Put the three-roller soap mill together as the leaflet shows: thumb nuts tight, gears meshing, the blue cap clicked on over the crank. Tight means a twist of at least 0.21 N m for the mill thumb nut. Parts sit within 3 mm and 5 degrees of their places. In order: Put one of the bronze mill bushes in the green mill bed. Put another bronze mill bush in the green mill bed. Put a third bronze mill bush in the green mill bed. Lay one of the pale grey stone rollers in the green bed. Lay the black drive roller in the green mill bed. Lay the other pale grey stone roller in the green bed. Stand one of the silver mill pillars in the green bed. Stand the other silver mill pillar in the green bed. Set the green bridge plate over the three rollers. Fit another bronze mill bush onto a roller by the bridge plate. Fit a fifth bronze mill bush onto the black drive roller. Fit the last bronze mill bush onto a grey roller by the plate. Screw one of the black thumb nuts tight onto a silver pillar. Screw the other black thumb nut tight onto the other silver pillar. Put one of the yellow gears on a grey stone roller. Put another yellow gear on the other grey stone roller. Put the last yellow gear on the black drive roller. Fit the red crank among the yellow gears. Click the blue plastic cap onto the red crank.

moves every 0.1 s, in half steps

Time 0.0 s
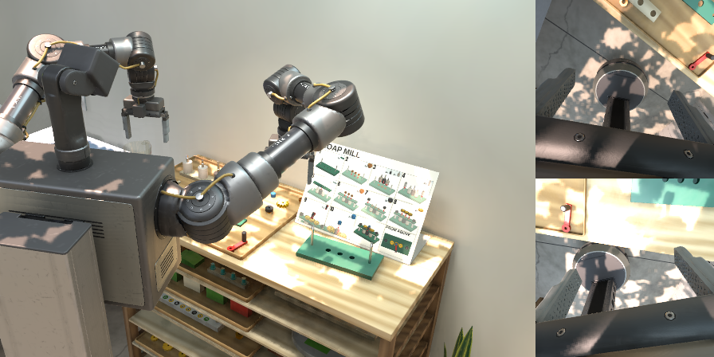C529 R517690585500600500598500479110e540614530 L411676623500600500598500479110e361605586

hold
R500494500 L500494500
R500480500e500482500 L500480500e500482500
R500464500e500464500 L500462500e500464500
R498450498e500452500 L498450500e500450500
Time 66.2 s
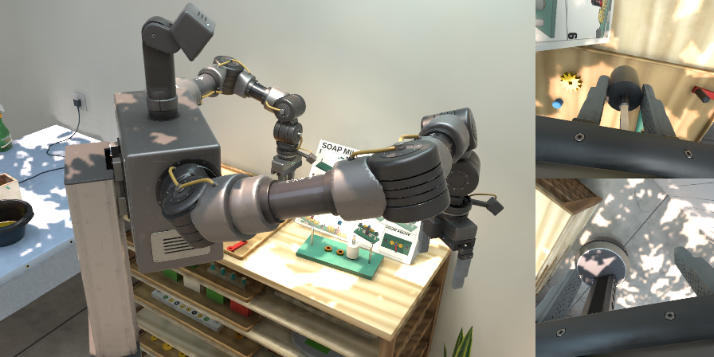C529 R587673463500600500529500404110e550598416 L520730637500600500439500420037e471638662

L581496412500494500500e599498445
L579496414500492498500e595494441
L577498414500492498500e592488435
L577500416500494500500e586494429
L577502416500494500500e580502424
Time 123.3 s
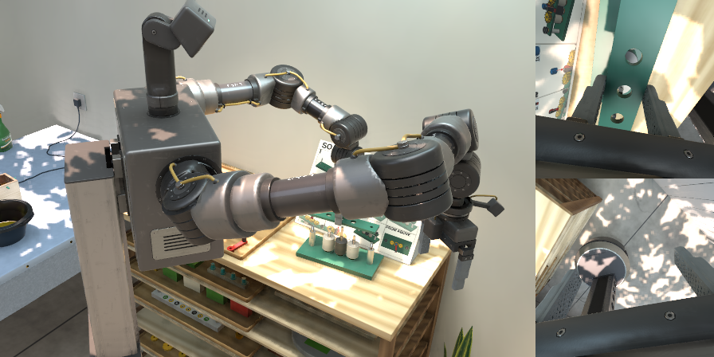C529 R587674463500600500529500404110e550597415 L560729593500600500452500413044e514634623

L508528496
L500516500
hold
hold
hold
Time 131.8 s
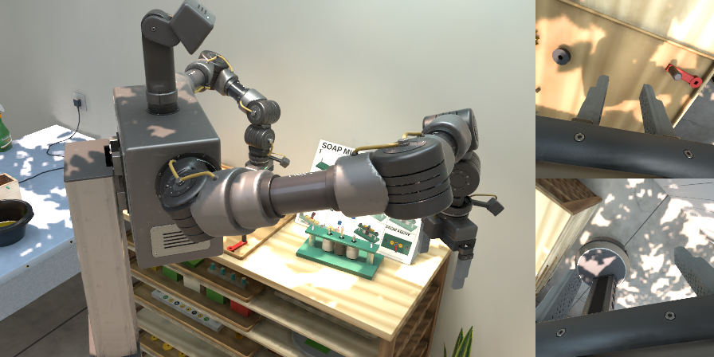C529 R587673463500600500529500404110e550596415 L493732632500600500452500413038e453635668

L405512555
L403512555
L403510557
L401510557
L403510557e375504485
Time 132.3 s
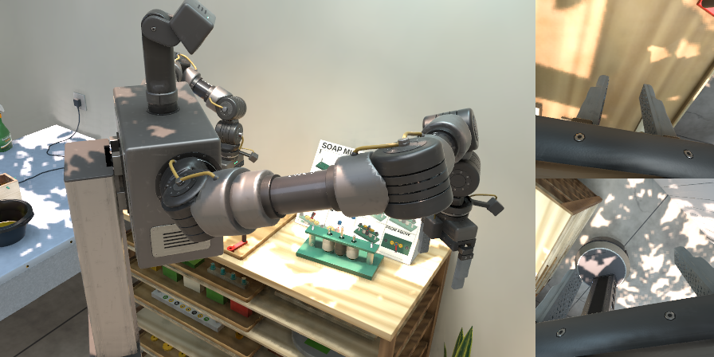C529 R587673463500600500529500404110e550596415 L469735647500600500451500413038e421635670

L403514559e377504475
L403516559e384506467
L405514557
L405516557
L403516559
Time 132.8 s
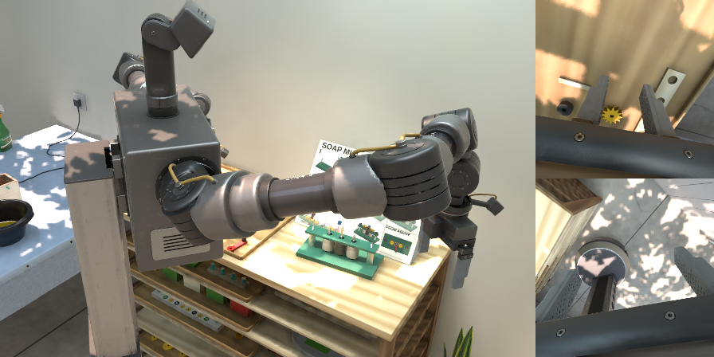C529 R587673463500600500529500404110e550597415 L444738662500600500452500413038e393636662

L400514561e422498460
L402512561e430500460
L405512557
L403512555
L403514555
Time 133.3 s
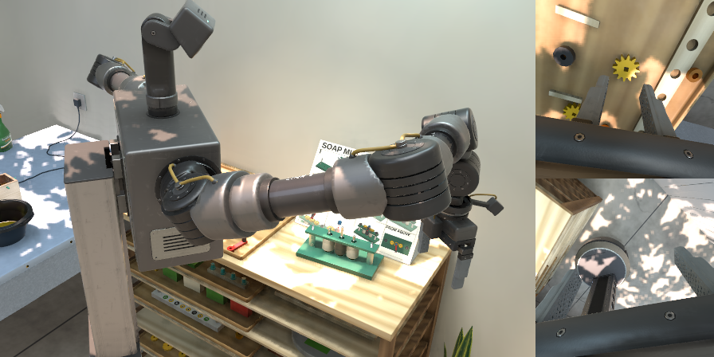C529 R587673463500600500529500404110e550597415 L419742677500600500452500413038e377635653

L405516555
L405520555e483504487
L409520555
L417522549
L432522540
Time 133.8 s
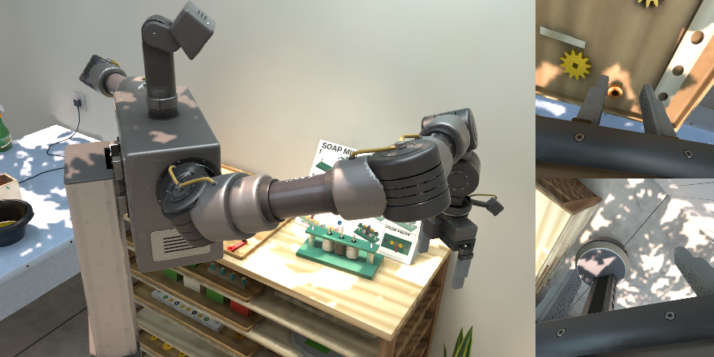C529 R587673463500600500529500404110e550597415 L395747690500600500452500413038e373635651

L452524529
L477522517
L492518506
L500510502
hold
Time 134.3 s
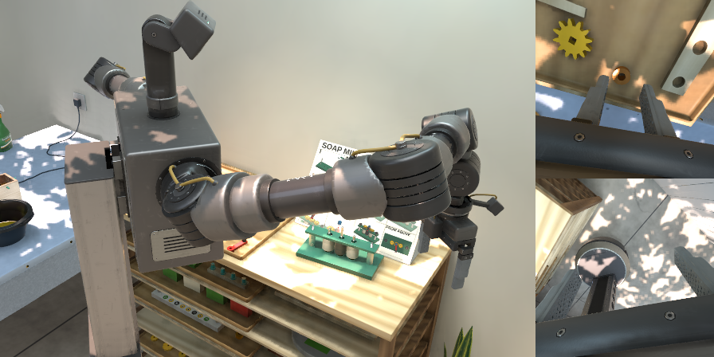C529 R587673463500600500529500404110e550597415 L389752695500600500452500413038e376638652

hold
hold
L502506500
L504516502
L504524504
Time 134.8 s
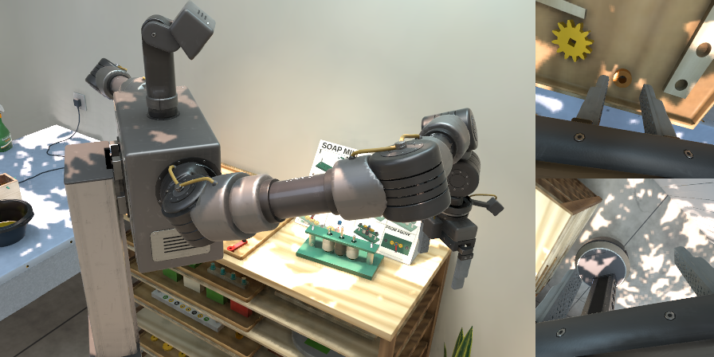C529 R587673463500600500529500404110e550597415 L389754695500600500452500413038e377639653

L502526508e508528500
L497522512504498500500e487550483
L498522502502498500500e474574466
L498520492498500500500e483564475
L502514492e498534492
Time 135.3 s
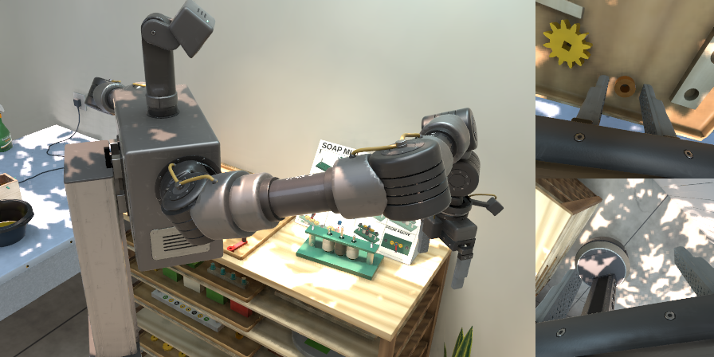C529 R587673463500600500529500404110e550597415 L389760696500600500452500412038e375652649

Le502510500
hold
hold
L498500500500500500475
L498500500
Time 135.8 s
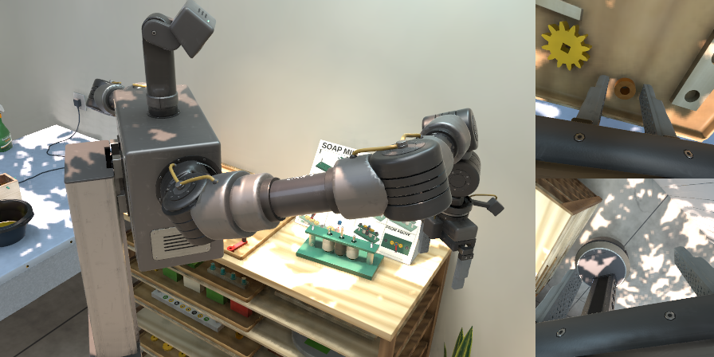C529 R587673463500600500529500404110e550597415 L389760696500600500452500412038e375653649

hold
hold
hold
hold
hold
